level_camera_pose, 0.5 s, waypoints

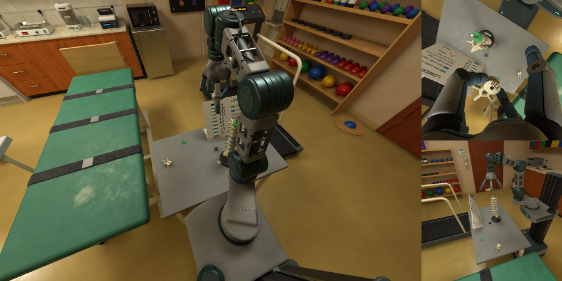R 22 367 544, 0 100 0, -100 0 -6, 29, tips 0 -24 157, 98 0 156, 0 25 157, -109 0 150. Base. Head -22 52. Camera 855, 0 78 62, 100 0 0
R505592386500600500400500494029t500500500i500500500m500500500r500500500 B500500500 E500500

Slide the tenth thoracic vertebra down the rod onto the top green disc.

R526593381500600500405500470015t500511496m500482491
